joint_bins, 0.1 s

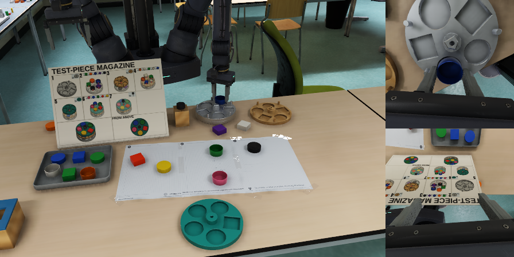R joints 0 -3 2 107 -20 78 6, 345 -283 367, 0 0 -100, 0 -100 0, 110. L joints -2 38 -24 134 -43 7 -16, 301 272 57, 0 0 -100, -66 -75 0, 47. Torso joints 527. Base. Camera 1547 -141 722, -83 19 -53, 24 97 -3

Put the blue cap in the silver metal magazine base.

128 128 128 128 128 128 128 255 127 131 127 127 128 125 129 103 128 128 128 128
